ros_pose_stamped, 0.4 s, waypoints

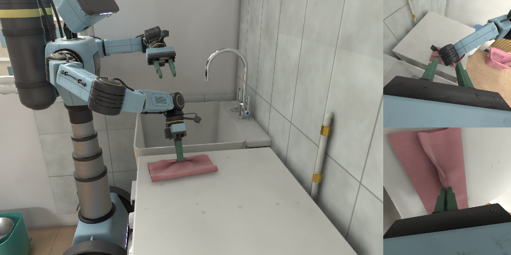R 429 -399 889, 7 -48 -87, 13 -86 49, 4. L 402 -214 1161, 20 -78 -60, -97 -23 -3, 44. Camera 351 -1358 1427, 12 91 -40, 99 -13 -1
right_pose: {position: {x: 0.4288, y: -0.3992, z: 0.8891}, orientation: {x: 0.965, y: 0.070, z: 0.020, w: 0.251}}
right_gripper: {position: 0.0040}
left_pose: {position: {x: 0.4024, y: -0.2145, z: 1.1607}, orientation: {x: 0.695, y: -0.562, z: 0.360, w: 0.267}}
left_gripper: {position: 0.0437}

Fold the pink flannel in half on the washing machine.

right_pose: {position: {x: 0.4252, y: -0.3716, z: 0.8832}, orientation: {x: 0.994, y: 0.074, z: 0.007, w: 0.075}}
right_gripper: {position: 0.0000}
left_pose: {position: {x: 0.4028, y: -0.2144, z: 1.1607}, orientation: {x: 0.696, y: -0.563, z: 0.362, w: 0.261}}
